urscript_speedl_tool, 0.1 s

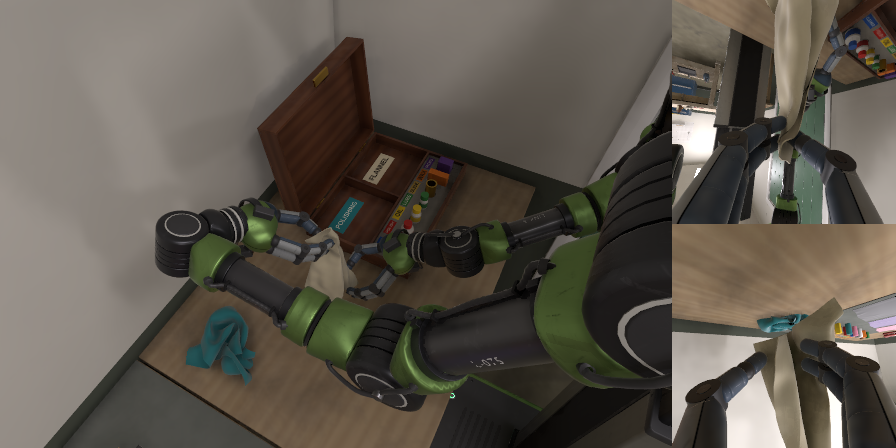R 4 839 501, -83 49 -26, 30 0 -95, 36, tips 0 -27 146, 12 26 147, -12 26 147. L -47 651 464, 88 47 0, -1 0 100, 0, tips 0 8 147, 12 -5 148, -12 -5 148. Base. Camera 983, -3 79 61, 100 3 0

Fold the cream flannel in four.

speedl(in_tool([-0.002, 0.000, 0.016, 0.00, 0.00, 0.00]), a=5) # right
rq_move(205) # right
set_thumb([0.000, 0.000, 0.000]) # right
set_index([0.000, 0.000, 0.000]) # right
set_middle([0.000, 0.000, 0.000]) # right
speedl(in_tool([0.000, 0.000, 0.000, 0.00, 0.00, 0.00]), a=5) # left
rq_move(255) # left
set_thumb([0.000, 0.000, 0.000]) # left
set_index([0.000, 0.000, 0.000]) # left
set_middle([0.000, 0.000, 0.000]) # left
set_base([0.000, 0.000, 0.00])
